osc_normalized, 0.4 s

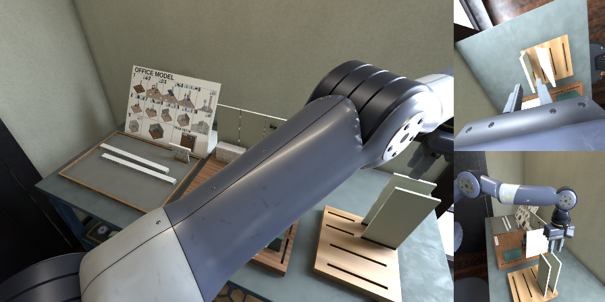R 595 -417 273, 0 0 -100, -100 9 0, 30. Base. Camera 62 -156 660, 71 28 -65, 37 -93 1

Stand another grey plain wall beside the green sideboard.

[-0.006, -0.033, -0.003, -0.009, -0.005, 0.041, 0.45, 0.000, 0.000, 0.000]
